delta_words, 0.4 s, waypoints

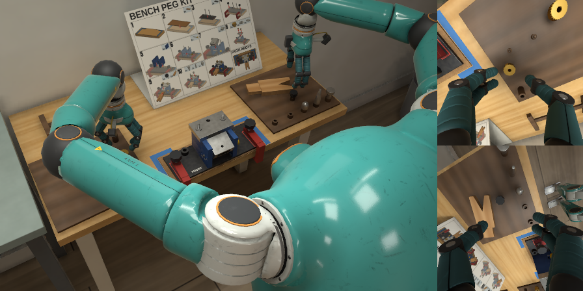R 250 792 979, 1 100 0, 17 0 -98, 76, tips 0 -47 146, 12 46 147, -12 46 147. L -240 864 755, -1 100 0, -100 -1 -1, 46, tips 0 34 146, 12 -29 147, -12 -28 147. Base. Camera 934, 2 75 66, 100 -3 0

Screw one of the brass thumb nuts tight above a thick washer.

R open 1t500500500i500500500 L close 19t500485496i500511497m500510497
